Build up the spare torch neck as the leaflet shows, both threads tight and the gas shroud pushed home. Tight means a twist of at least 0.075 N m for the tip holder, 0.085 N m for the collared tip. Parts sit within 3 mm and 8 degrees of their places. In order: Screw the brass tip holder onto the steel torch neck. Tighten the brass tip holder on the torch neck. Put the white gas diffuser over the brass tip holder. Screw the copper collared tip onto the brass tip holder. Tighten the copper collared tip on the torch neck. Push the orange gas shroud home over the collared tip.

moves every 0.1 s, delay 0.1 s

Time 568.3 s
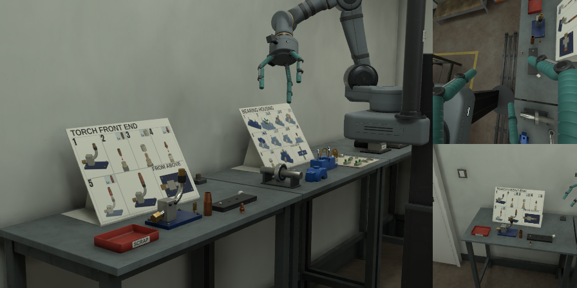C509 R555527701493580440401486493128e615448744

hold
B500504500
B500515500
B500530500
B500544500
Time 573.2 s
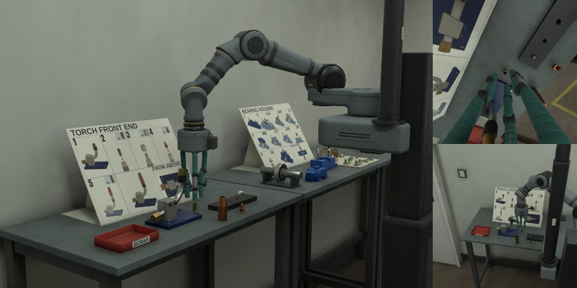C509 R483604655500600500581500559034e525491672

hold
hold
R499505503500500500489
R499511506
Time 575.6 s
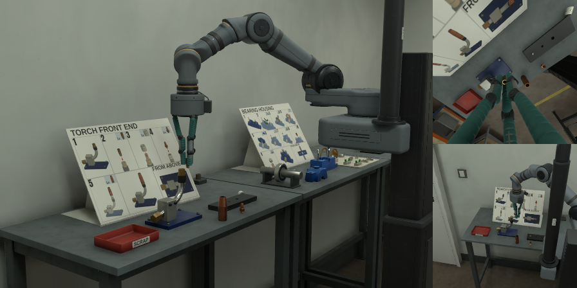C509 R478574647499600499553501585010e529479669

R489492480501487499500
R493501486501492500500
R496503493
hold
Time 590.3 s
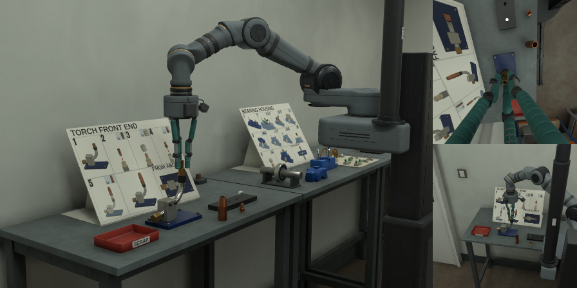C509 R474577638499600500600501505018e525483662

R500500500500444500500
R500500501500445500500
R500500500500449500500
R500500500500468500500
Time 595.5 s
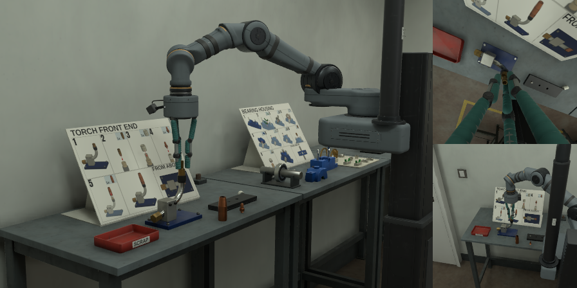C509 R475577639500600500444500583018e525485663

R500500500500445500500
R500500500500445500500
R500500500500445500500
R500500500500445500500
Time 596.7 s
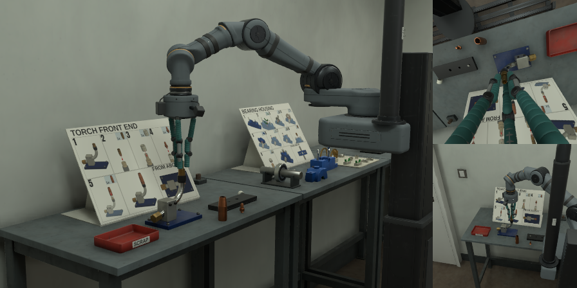C509 R474577638500600500496500400018e525484662

R500500500500445500500
R500499500500445500500
R500500500500445500500
R500500500500445500500
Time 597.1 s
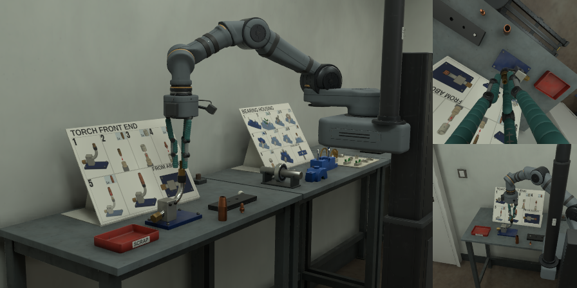C509 R474577639500600500571500430018e525483662

R500500500500445500500
R500500500500445499500
R500500499500444499500
R500500500500445500500
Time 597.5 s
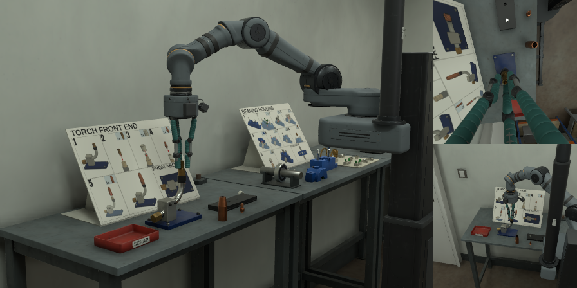C509 R474577638500600500600500506018e525483662

R500500500500445500500
R500500500500445500500
R500500500500445500500e501502501
R500500500500457500500
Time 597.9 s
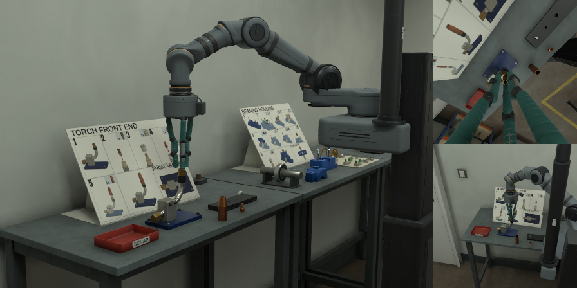C509 R474577638500600500563500578018e525483662

R500500500500479500500
hold
R500500500
R500500500500500500481
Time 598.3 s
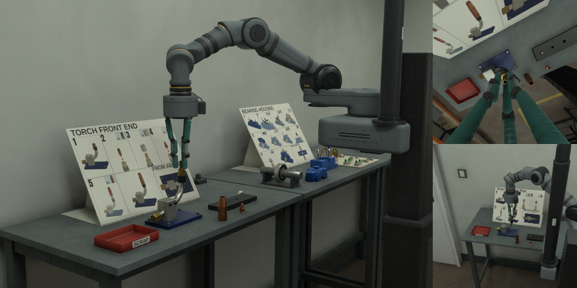C509 R474577638500600500538500593018e525483662

hold
hold
hold
hold
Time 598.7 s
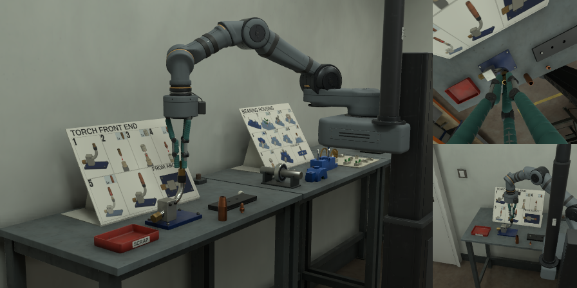C509 R475577639500600500537500593011e525483662

hold
hold
hold
R500499500500513500500
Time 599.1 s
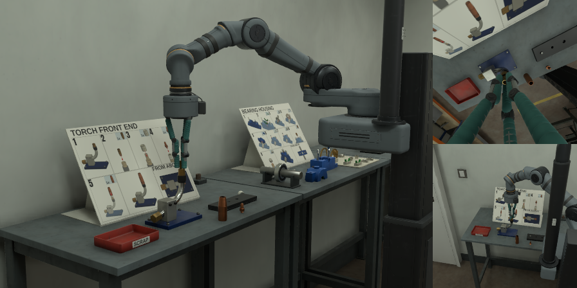C509 R475577639500600500538500593010e525483662

R500499500500535500500
R500499500500550500500
R500499500500555500500
R500499500501556500500
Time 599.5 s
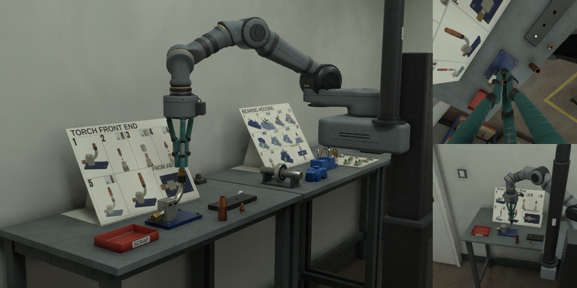C509 R475577639500600499581500559010e525483662

R500499500501556500500
R500499500501555500500e501503501
R500499500500555500500
R500499500500555500500
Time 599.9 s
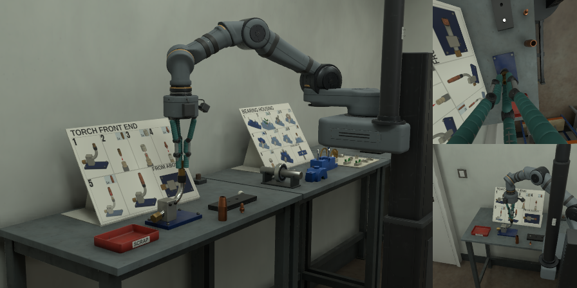C509 R475577639500600500598500480010e525483662

R500499500500555500500
R500499500500555500500
R500499500501555500500
R500499500501556500500
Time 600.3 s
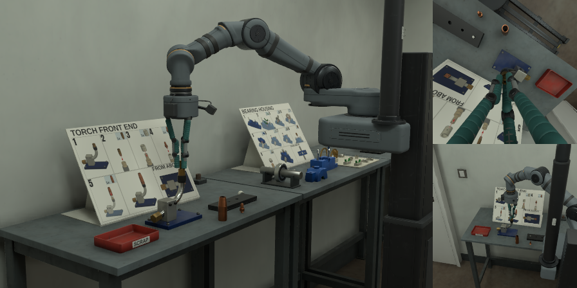C509 R475577639500600500551500414010e525483662

R500499500500556500500
R500499500500555500500
R500499500501555500500
R500499500501555500500e500504500
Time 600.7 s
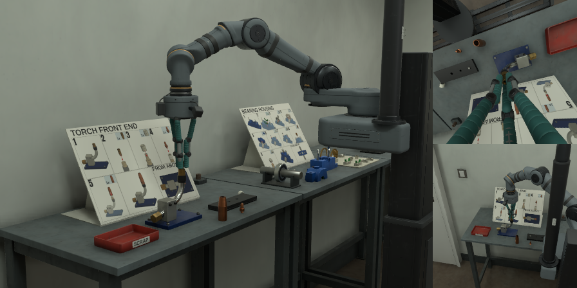C509 R475577639500600500469500405010e525483662

R500499500500555500500
R500499500500555500500
R500499500501555500500
R500499500500555500500
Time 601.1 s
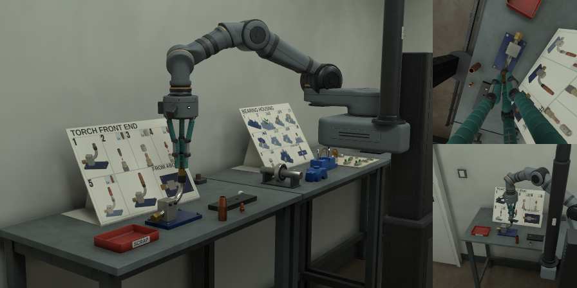C509 R475577639500600500409500459010e525484662

R500499500500556500500
R500499500501556500500
R500499500501555500500
R500499500500555500500
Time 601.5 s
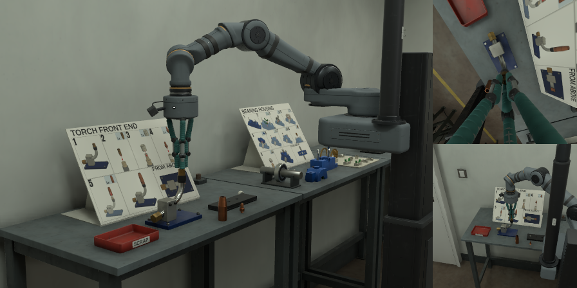C509 R475577639500600500409500541010e525484662

R500499500500555500500e501503502
R500499500501542500500
R500499500500520500500
hold
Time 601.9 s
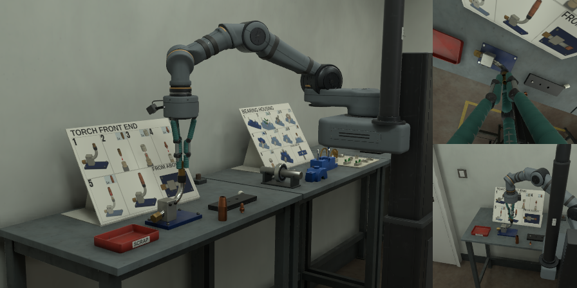C509 R475577639500600500455500589010e525485663

hold
R500499500500500500500
hold
R500499500500500500510
R500499500500500500508
hold
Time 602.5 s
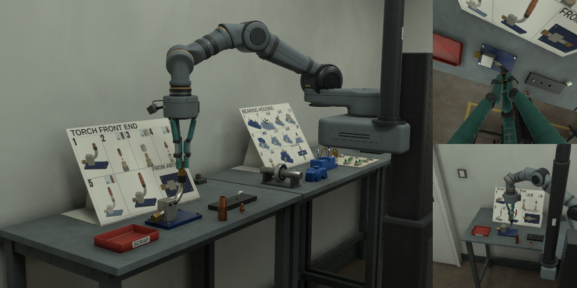C509 R475577639501600500456500590011e525485663

hold
R500501500500488500500
R500501500500466500500
R500500500500450500500
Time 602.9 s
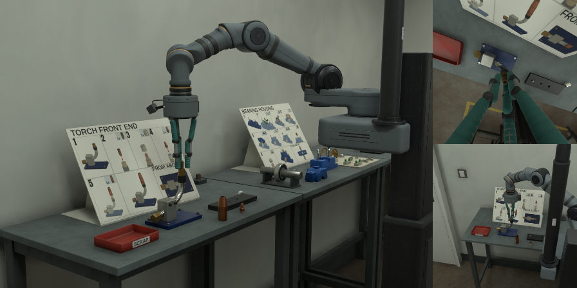C509 R474577638500600500450500587018e525485663

R500499500500445500500
R500500500500444500500
R500500500500445500500
R500500500500444500500
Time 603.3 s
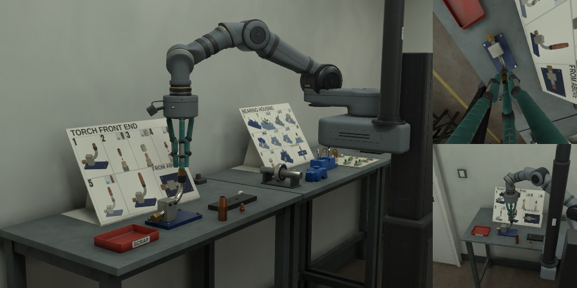C509 R474577639500600500403500526018e525484662

R500500500500444500500
R500500500500445500500
R500500500500446499500
R500500500500445499500
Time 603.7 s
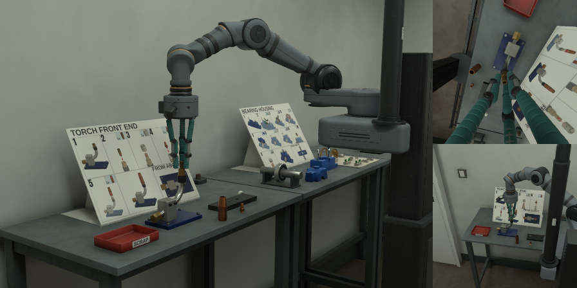C509 R474577638500600500417500445018e525484662

R500500500500445500500
R500500500500445500500e502502502
R500499500500444500500
R500500500500445500500
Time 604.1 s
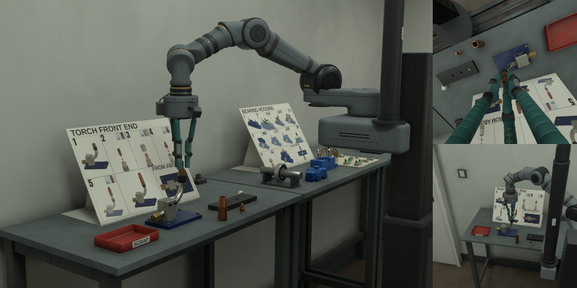C509 R474577638500600500485500401018e525484662

R500500500500446499500
R500500500500445499500
R500500500500444500500
R500500500500444500500
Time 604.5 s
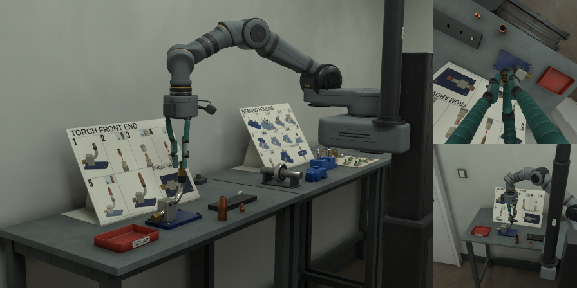C509 R474577638500600500563500422018e525483662

R500499500500445500500
R500500500500445499500
R500500500500445499500
R500500500500457500500
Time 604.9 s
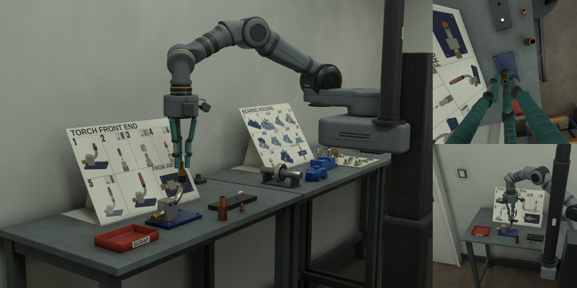C509 R474577639500600500600500495018e525483662

R500500500500479500500
hold
hold
R500500500500501500481
